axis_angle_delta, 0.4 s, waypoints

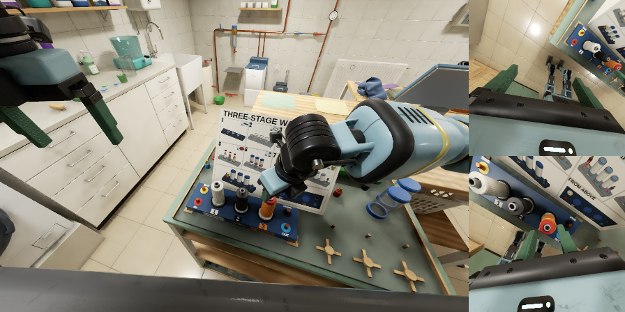R 381 -88 1027, 16 9 -98, 51 -86 0, 42. L 343 276 1232, 0 0 -100, 11 -99 0, 110. Base. Head 3 45. Camera 150 4 1395, 71 4 -71, 5 -100 0

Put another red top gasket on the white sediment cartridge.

right position: -0.2 -0.1 1.9; rotation: -0.50 0.87 -0.01 9.8
left position: 0.0 0.0 -0.1
base: 0.0 0.0 0.0
